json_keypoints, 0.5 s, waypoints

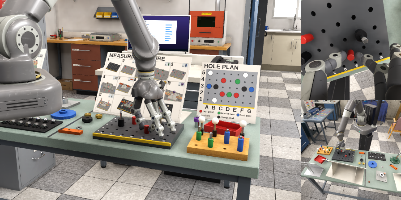R 500 104 30, 2 -2 -100, 33 -94 2, 20, tips 0 -23 175, 30 103 173, 0 20 178, -30 99 175. Base. Camera -22 -921 440, 45 86 -26, 89 -46 1
{"arm": {"points": [497.7, 106.3, 150.4, 493.3, 123.2, 30.0, 506.5, 85.6, 30.8], "thumb": [0.0, -23.0, 175.4], "index": [30.3, 103.1, 173.3], "middle": [0.0, 20.2, 177.7], "ring": [-30.3, 98.5, 175.2]}, "base": [0.0, 0.0, 0.000]}

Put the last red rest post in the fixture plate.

{"arm": {"points": [498.2, 104.4, 169.7, 493.0, 123.7, 49.3, 507.8, 81.4, 50.2], "thumb": [0.0, -24.7, 175.4], "index": [30.3, 124.0, 157.8], "middle": [0.0, 23.2, 177.8], "ring": [-30.3, 121.8, 159.5]}, "base": [0.2, 0.0, 0.000]}
